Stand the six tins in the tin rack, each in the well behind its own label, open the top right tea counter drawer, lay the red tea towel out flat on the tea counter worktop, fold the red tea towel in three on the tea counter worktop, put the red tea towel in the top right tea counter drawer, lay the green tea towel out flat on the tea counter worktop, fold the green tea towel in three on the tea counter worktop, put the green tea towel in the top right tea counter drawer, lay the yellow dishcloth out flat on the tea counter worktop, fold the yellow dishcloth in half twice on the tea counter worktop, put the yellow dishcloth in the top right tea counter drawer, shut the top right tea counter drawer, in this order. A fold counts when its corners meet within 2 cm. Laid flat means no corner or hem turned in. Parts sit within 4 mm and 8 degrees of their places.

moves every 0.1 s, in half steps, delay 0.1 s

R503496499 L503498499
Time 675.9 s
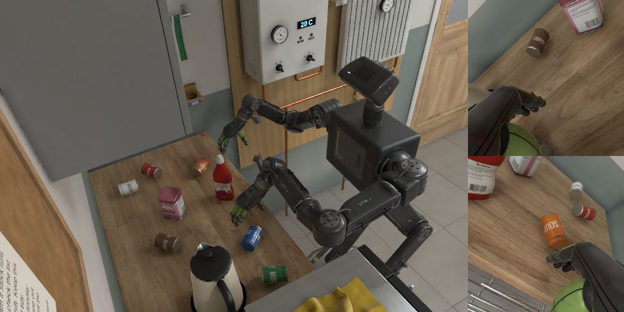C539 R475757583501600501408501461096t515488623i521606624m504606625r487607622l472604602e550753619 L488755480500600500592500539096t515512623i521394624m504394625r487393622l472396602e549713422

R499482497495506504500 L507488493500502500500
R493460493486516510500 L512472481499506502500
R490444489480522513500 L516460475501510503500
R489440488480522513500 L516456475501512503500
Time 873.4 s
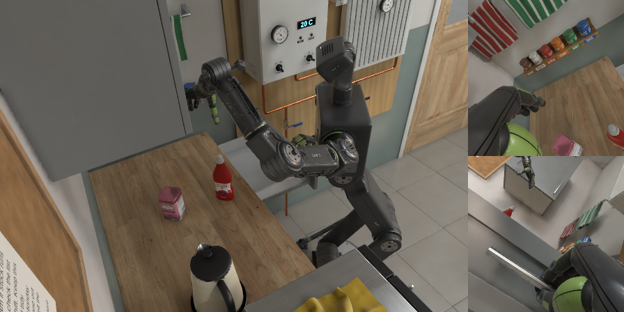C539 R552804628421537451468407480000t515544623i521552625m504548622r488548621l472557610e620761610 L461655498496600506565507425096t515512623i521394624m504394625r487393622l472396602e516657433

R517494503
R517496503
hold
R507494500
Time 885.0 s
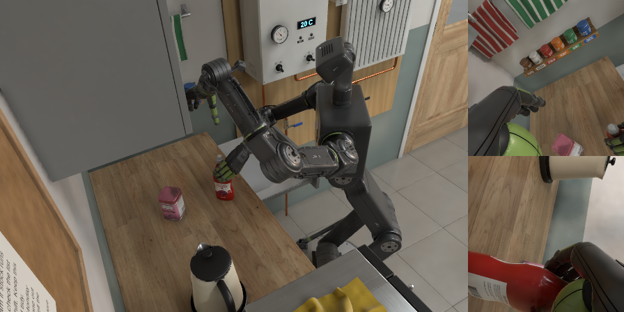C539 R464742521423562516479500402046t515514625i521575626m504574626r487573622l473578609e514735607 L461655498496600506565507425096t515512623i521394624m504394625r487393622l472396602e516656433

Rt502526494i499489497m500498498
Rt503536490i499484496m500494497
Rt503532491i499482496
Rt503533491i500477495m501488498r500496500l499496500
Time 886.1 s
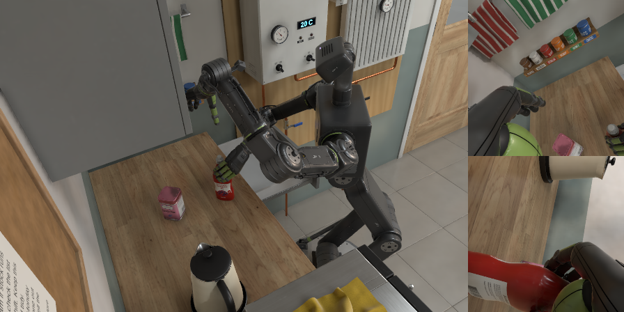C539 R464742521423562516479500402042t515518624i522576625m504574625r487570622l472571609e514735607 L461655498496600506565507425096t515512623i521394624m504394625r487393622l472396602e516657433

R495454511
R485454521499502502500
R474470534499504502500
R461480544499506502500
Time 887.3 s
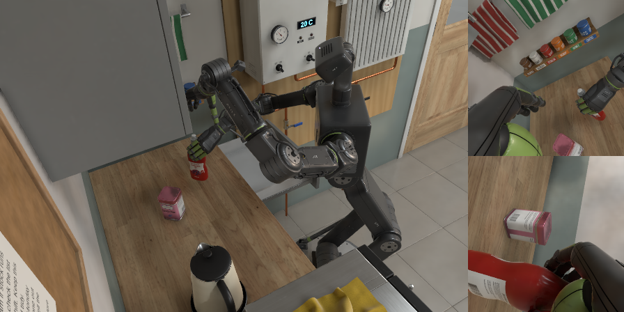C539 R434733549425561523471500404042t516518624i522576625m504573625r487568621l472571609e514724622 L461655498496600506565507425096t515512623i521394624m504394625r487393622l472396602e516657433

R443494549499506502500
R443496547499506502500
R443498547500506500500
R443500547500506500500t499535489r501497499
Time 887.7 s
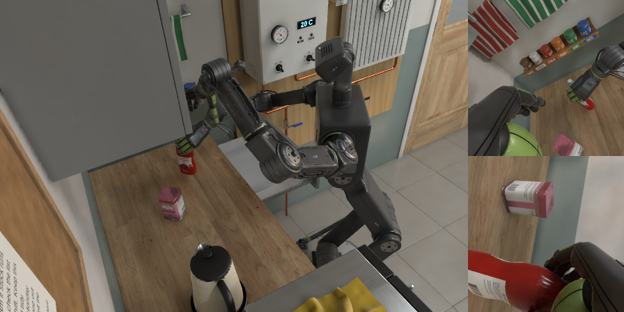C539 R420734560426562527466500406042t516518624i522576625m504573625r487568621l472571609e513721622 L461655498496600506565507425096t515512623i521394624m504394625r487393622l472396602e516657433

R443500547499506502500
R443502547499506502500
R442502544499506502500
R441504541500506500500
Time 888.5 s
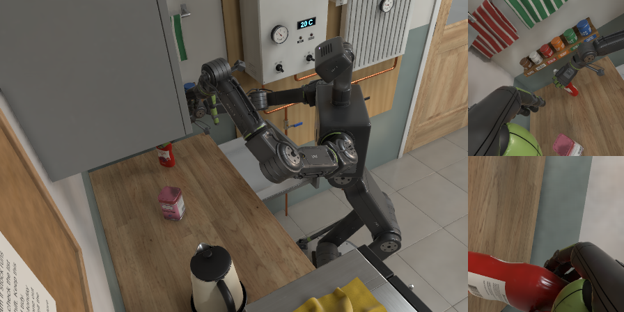C539 R393738579429562533458500409042t516518624i522576625m504573625r488569621l472571609e506713609 L461655498496600506565507425096t515512623i521394624m504394625r487393622l472396602e516657433

R493496507
Rm501491498
hold
hold
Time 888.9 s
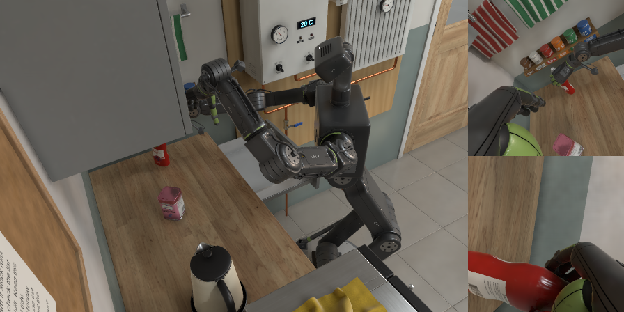C539 R389738581429562534457500410042t516518624i521576625m504573625r488568621l472571609e505712608 L461655498496600506565507425096t515512623i521394624m504394625r487393622l472396602e516657433

hold
R506496501
R509494501
hold
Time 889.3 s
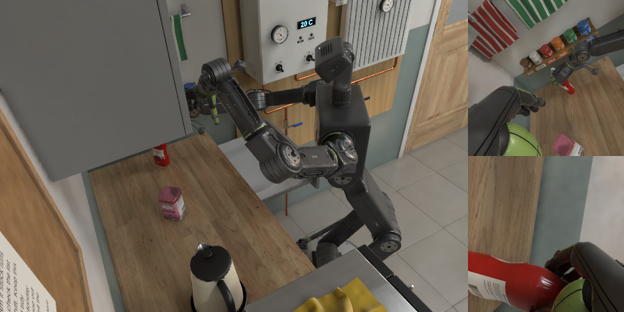C539 R390738581429562534457500410042t516518624i521576625m504574625r488568621l472571609e505712608 L461655498496600506565507425096t515512623i521394624m504394625r487393622l472396602e516657433

hold
hold
hold
R504498500
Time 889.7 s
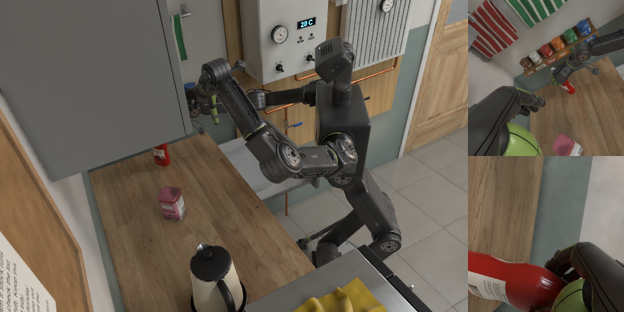C539 R390738582429561534457500410042t516518624i521576625m504574625r488568621l472571609e505712608 L461655498496600506565507425096t515512623i521394624m504394625r487393622l472396602e516657433

R504502500t499534489
R504506500
R507506500
R507506500
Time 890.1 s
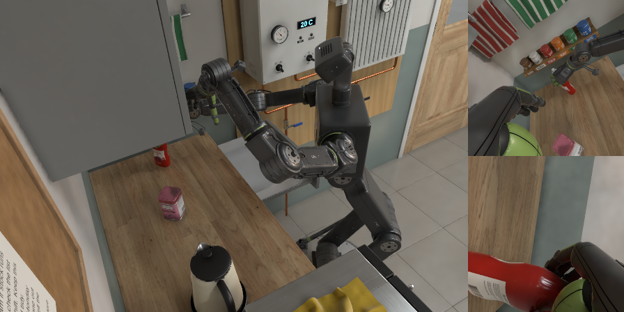C539 R390740581429562534457500410042t515518624i521576625m504574625r488569621l472571609e505713608 L461655498496600506565507425096t515512623i521394624m504394625r487393622l472396602e516657433

R506504501
R504504500
R504506500500500500500
R506508501
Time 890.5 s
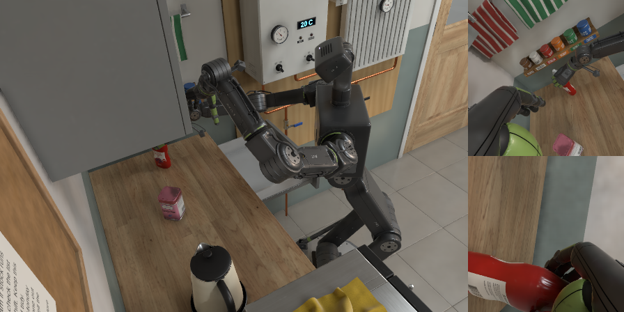C539 R390742581429561534457500410042t514518624i521576625m504574625r488569621l472571609e506714607 L461655498496600506565507425096t515512623i521394624m504394625r487393622l472396602e516657433

R506510501
R506494501
R505492503
hold
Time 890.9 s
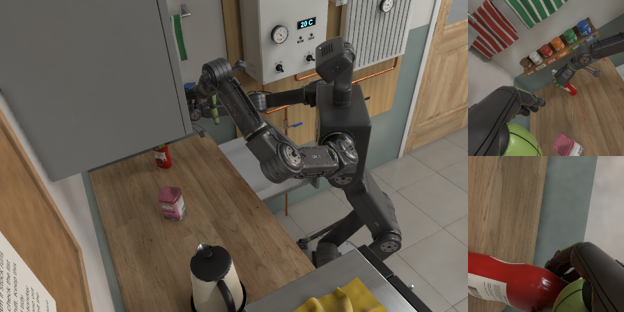C539 R390742581429562534457500410042t513518624i521575625m504574625r487569621l472571609e506714607 L461655498496600506565507425096t515512623i521394624m504394625r487393622l472396602e516657433

hold
hold
hold
R506496501t501520496i500488498m501495499r500498500
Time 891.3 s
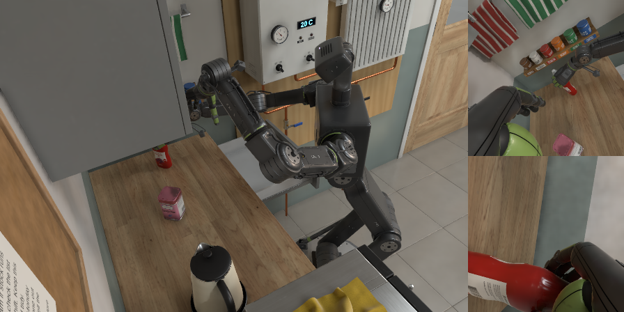C539 R390742581429562534457500410042t514518624i521575625m504574625r488569621l472571609e506714607 L461655498496600506565507425096t515512623i521394624m504394625r487393622l472396602e516657433

Rt500502500i500499500m500499500r500499500
Rt500498500i500502500m500502500r500502500l500502500
R504498500t499497500i499504500m500504500r500504500l500505500
Rr500504500
Ri500501500
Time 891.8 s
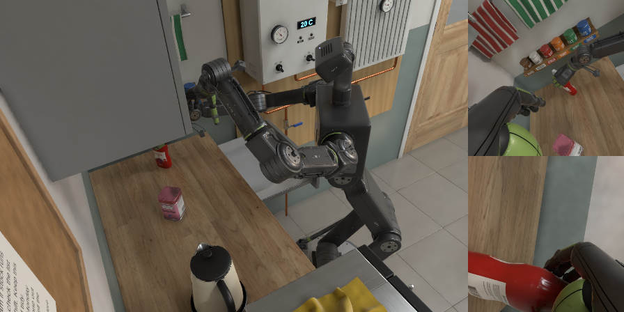C539 R390742581429561534457500410049t514514624i521579625m504577625r487572622l472575609e506714607 L461655498496600506565507425096t515512623i521394624m504394625r487393622l472396602e516657433

Rt501489500i500510500m500510500r500514500l500514500
Rt501490500i500508500m500510500r500515500l501512500
Rt501493500i500506500
Rt501499500l500503499
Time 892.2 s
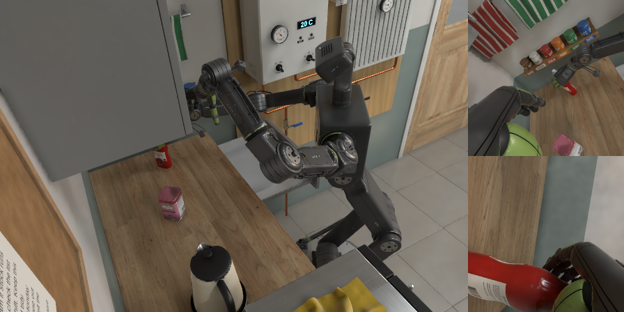C539 R390742581429562534457500410067t514505625i521587625m504586625r487586622l473588609e506714607 L461655498496600506565507425096t515512623i521394624m504394625r487393622l472396602e516657433

Rt501491500i500510500m500510500r500511500l499510496
Rt501483499i500518499m500519500r500515500l499515493
Rt500485498
Rr500509499l500505497
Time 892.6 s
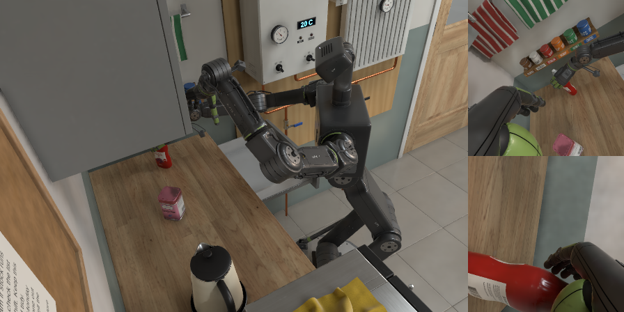C539 R390742581429562534457500410096t515492624i521603625m504602626r487600622l472600604e506714607 L461655498496600506565507425096t515512623i521394624m504394625r487393622l472396602e516657433

Rl500501500
Rr500503500
hold
Rl500501499
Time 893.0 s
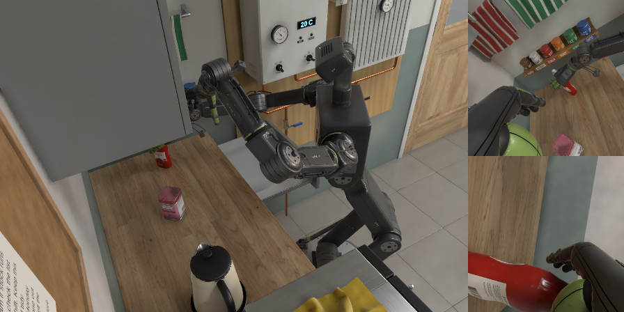C539 R390742581429562534457500410096t515488623i521605625m504606625r487607622l472603603e506714607 L461655498496600506565507425096t515512623i521394624m504394625r487393622l472396602e516657433

hold
hold
hold
hold
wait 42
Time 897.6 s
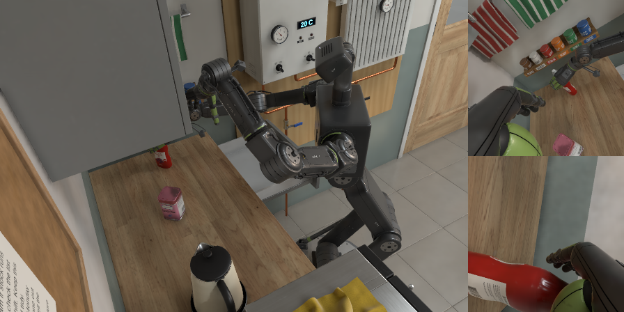C539 R390742581429562534457500410096t515488623i521605625m504606625r487607622l472603603e506714607 L461655498496600506565507425096t515512623i521394624m504394625r487393622l472396602e516657433

Re499506490
Re499514483
Re501518479
Re499516478
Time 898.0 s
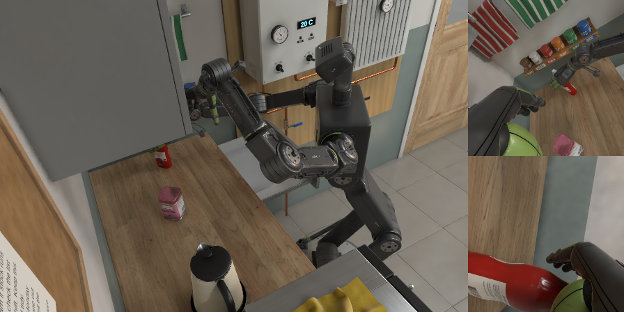C539 R390742581429562534457500410096t515488623i521605625m504606625r487607622l472603603e506717605 L461655498496600506565507425096t515512623i521394624m504394625r487393622l472396602e516657433

Re499514478
hold
R505498503e499504487
hold
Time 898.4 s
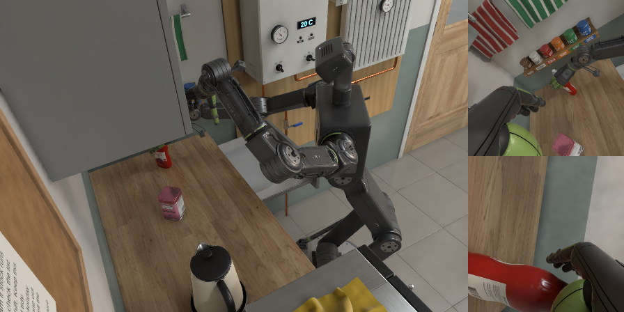C539 R390742581429562534457500410096t515488623i521605625m504606625r487607622l472603603e506719603 L461655498496600506565507425096t515512623i521394624m504394625r487393622l472396602e516656433

hold
hold
hold
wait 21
R528466482
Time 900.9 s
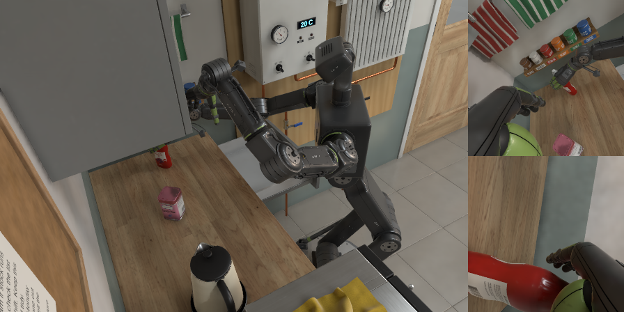C539 R390742581429562534457500410096t515488623i521605625m504606625r487607622l472603603e506720602 L461655498496600506565507425096t515512623i521394624m504394625r487393622l472396602e516656433

R554436463
R565432463
R565446475500502500500
R559466492498506496500
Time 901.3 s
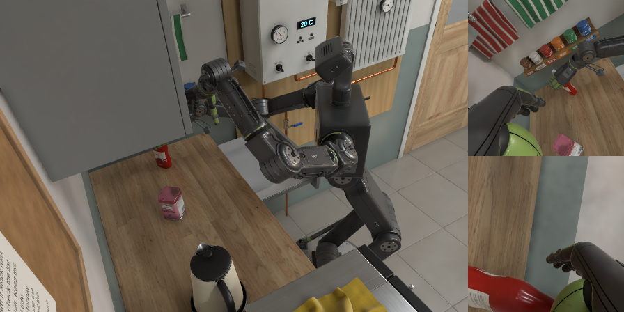C539 R400731574428561534457500410096t515488623i521605625m504606625r487607622l472603603e509724608 L461655498496600506565507425096t515512623i521394624m504394625r487393622l472396602e516656433

R552482507496512495500
R552492518494520491500
R553498524491526487500
R556502528491528487500
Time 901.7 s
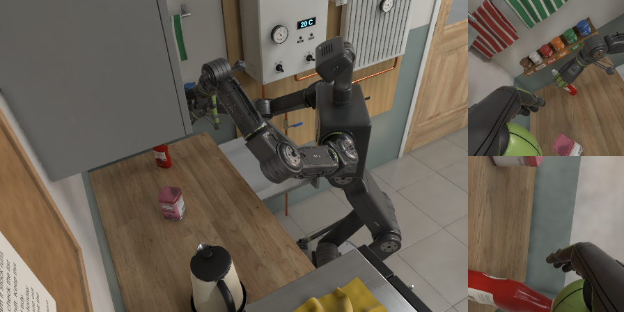C539 R412728576435566539447499415096t515488623i521605625m504606625r487607622l472603603e512728612 L461655498496600506565507425096t515512623i521394624m504394625r487393622l472396602e516656433

R557506529491528487500
R563510532491528487500
R566516534491528487500
R567526537491528487500
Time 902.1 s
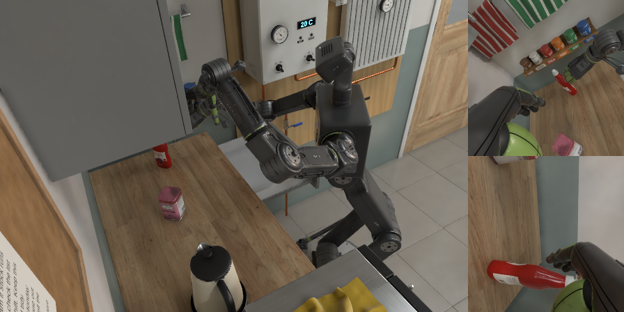C539 R425730582450573546431499428096t515488623i521605625m504606625r487607622l472603603e516733616 L461655498496600506565507425096t515512623i521394624m504394625r487393622l472396602e516656433

R564530537490526489500
R543520525494516491500
hold
hold
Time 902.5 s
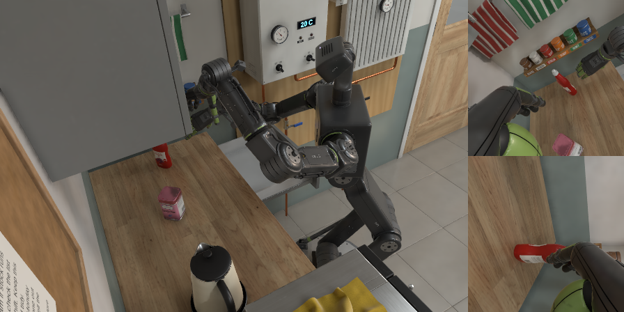C539 R436735588462579548421500439096t515488623i521605625m504606625r487607622l472603603e520737619 L461655498496600506565507425096t515512623i521394624m504394625r487393622l472396602e516656433

R500498500
hold
hold
hold
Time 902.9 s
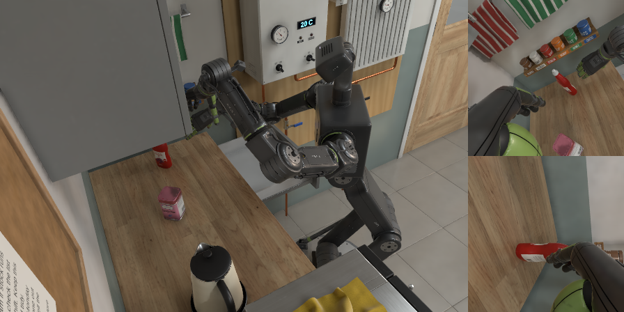C539 R436735588463579549421500439096t515488623i521605625m504606625r487607622l472603603e520737619 L461655498496600506565507425096t515512623i521394624m504394625r487393622l472396602e516656433

R501498503
hold
hold
hold
hold
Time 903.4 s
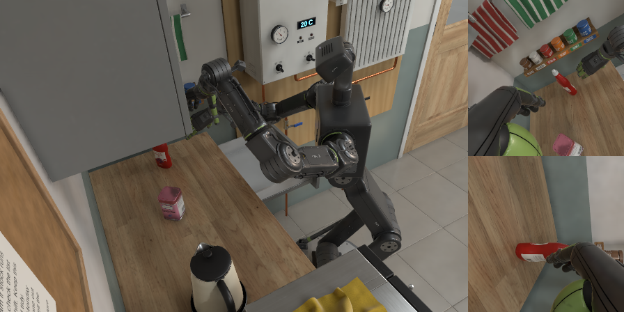C539 R436735588463579549421500439096t515488623i521605625m504606625r487607622l472603603e520737619 L461655498496600506565507425096t515512623i521394624m504394625r487393622l472396602e516656433

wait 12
B500500504
B500500514
B500500528
B500500541
B500500553
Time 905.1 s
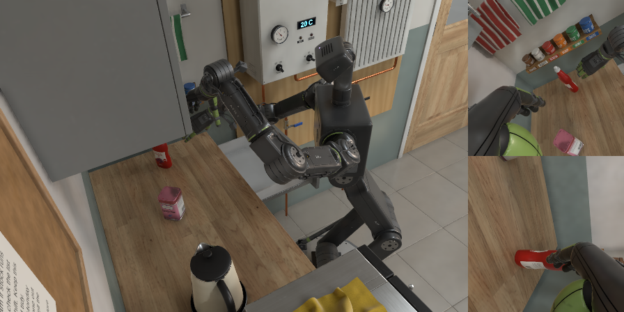C539 R433735580460579546425500434096t515488623i521605625m504606625r487607622l472603603e514737614 L463655491496600505569507428096t515512623i521394624m504394625r487393622l472396602e524656428

B500500562
B500500569
B500500573
B500500575
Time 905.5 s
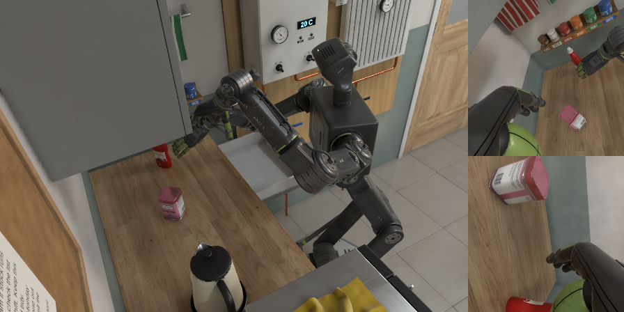C539 R427735550452579538439500421096t515488623i521605625m504606625r487607622l472603603e499737598 L474655469495600505582507443096t515512623i521394624m504394625r487393622l472396602e546656418

B500500574
B500500570
B500500564
B500500554
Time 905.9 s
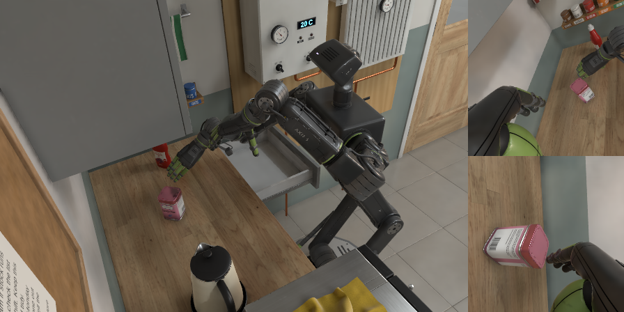C539 R427735516445579527457500410096t515488623i521605625m504606625r487607622l472603603e487737579 L490655446494600503592507462096t515512623i521394624m504394625r487393622l472396602e571656413

R501498503 B500500543
B500500530
B500500517
hold
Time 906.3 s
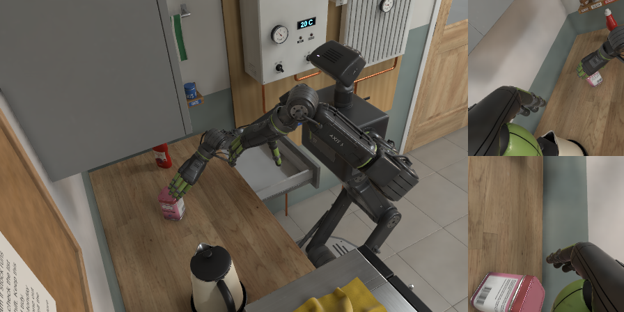C539 R430735497442579520468501405096t515488623i521605625m504606625r487607622l472603603e483737569 L501655436493600503596507473096t515512623i521394624m504394625r487393622l472396602e583656412

hold
hold
hold
hold
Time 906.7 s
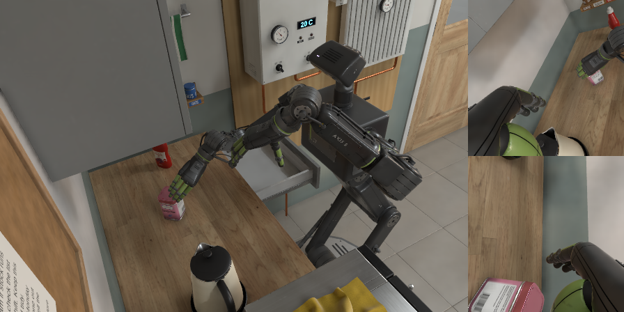C539 R430735497442579520468500405096t515488623i521605625m504606625r487607622l472603603e483737569 L501655436493600502596507473096t515512623i521394624m504394625r487393622l472396602e583656412

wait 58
R501500503
R491516506
R481536507
R476544508
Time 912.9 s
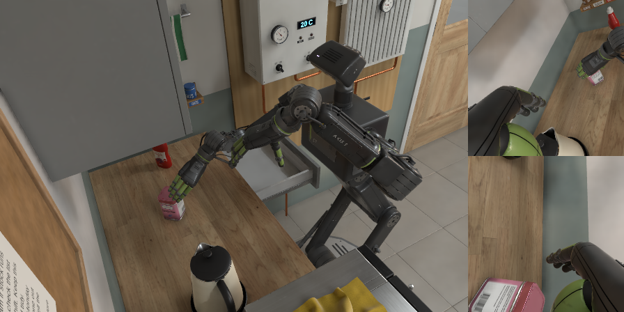C539 R428738497442579520468500405096t515488623i521605625m504606625r487607622l472603603e484739570 L501655436493600502596507473096t515512623i521394624m504394625r487393622l472396602e583656412

R475542510t500501501m500499500r500499500
R476540511499500502500
R475540510t500502501i501500500m500498500r500499500l499500500
R474540512m500499500
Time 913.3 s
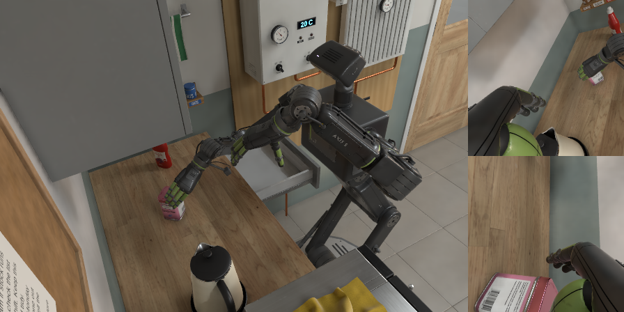C539 R423748499442579520468500405096t515488623i521605625m504606625r487606622l472603603e486742573 L501655436493600502596507473096t515512623i521394624m504394625r487393622l472396602e583656412

R471538513t500502501i500499500r500499500
R471538513t500501500m500499500r500499500l500501500
R473534514
R483520508
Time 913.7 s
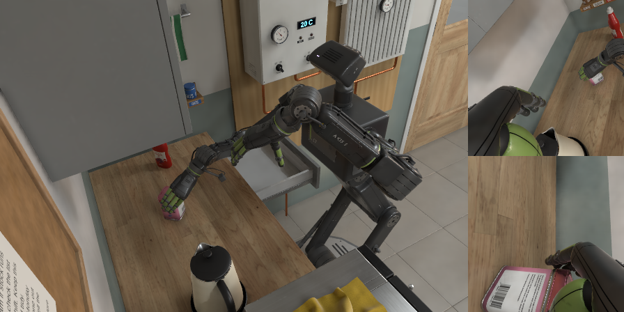C539 R416756501442579520468500405096t515490623i521600626m504604625r487605622l472602603e487743575 L501655436493600502596507473096t515512623i521394624m504394625r487393622l472396602e583656412

Ri500505499
R502498501i500504499
hold
hold
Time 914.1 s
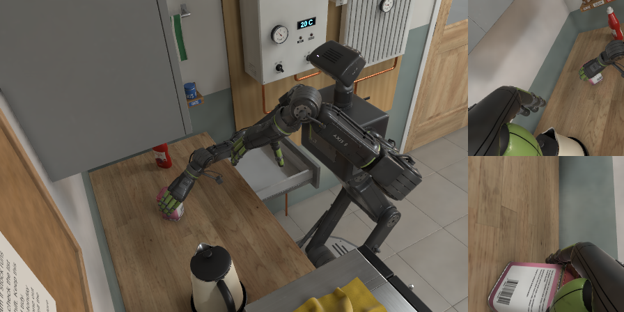C539 R415758502442579520468500405096t515490623i521603625m504604625r487605622l472603603e487743575 L501655436493600502596507473096t515512623i521394624m504394625r487393622l472396602e583656412

hold
Rt500501501i500489500m500488500r500489500l500493504
hold
Ri500490499m500488500r500489500l500503498
Ri500489500m500488500r500489500
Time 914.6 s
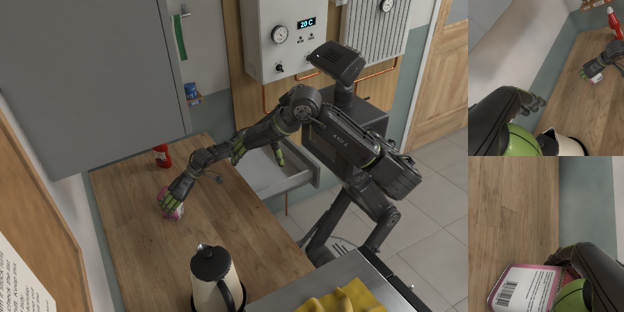C539 R415758502441579520468500405086t515491624i521591625m504592625r487593622l472599605e487743575 L501655436493600502596507473096t515512623i521394624m504394625r487393622l472396602e583656412

Ri500487500m500488500r500489500
Rt500502501i500499500m500501500r500494500
Rt500515503i500498500m500501500
Rt500528503i500493499m500499499r500497500l500499501
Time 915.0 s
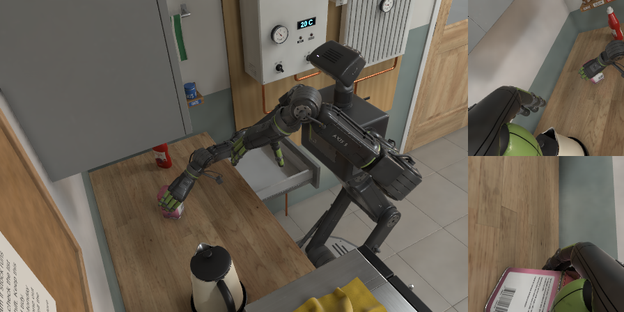C539 R415758502442579520468500405077t516494625i521584625m504587626r487585622l472604602e487743575 L501655436493600502596507473096t515512623i521394624m504394625r487393622l472396602e583656412

Rt500535502i500486499m500493499
R501498503t500527501i500485499m500493499r501494499
Rt500527498i500482498m500490498r501493499
Rt499526499l500499501
Rm500491499
R499486506500502500500t499527499
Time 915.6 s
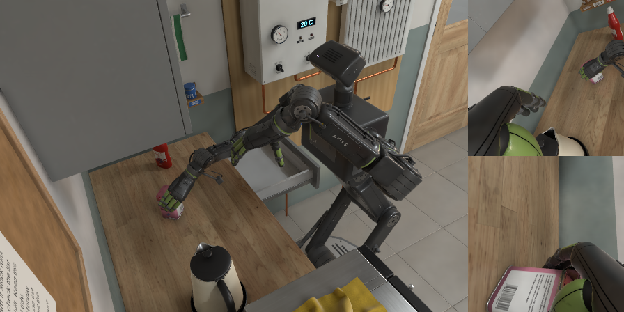C539 R415758502442579520468500405068t516501626i521583625m504585625r487585622l472602603e487743575 L501655436493600502596507473096t515512623i521394624m504394625r487393622l472396602e583656412

R493468512
R482462522
R472472534500502500500
R460486548
